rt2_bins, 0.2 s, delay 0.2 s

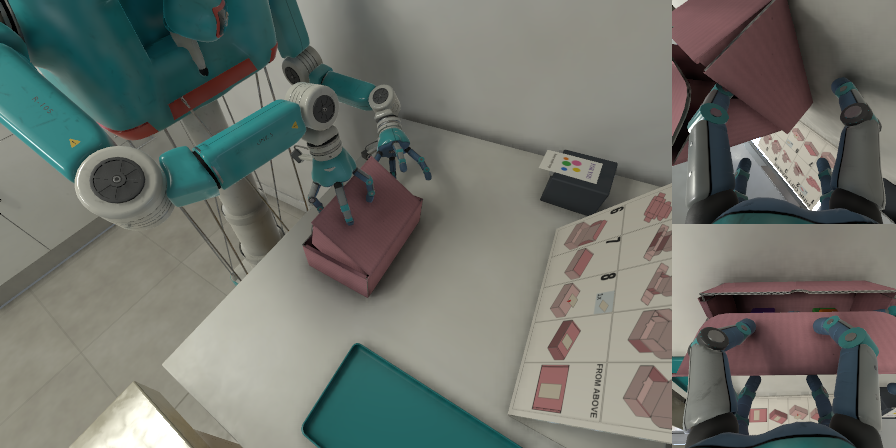R 426 -5 132, 21 1 -98, 68 71 15, 83, tips 0 -48 124, 49 0 123, 0 49 123, -50 0 123. L 456 168 76, 59 -68 -43, -29 32 -90, 126, tips 0 70 123, 69 0 124, 0 -70 123, -69 0 123. Base. Camera 720 -349 605, -45 47 -76, 80 59 -11

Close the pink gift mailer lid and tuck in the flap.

0 128 128 128 128 128 128 93 128 128 127 128 128 128 128 128 127 128 128 128 128 128 127 128 128 128 0 128 128 128 129 128 127 128 128 128 128 128 128 128 128 128
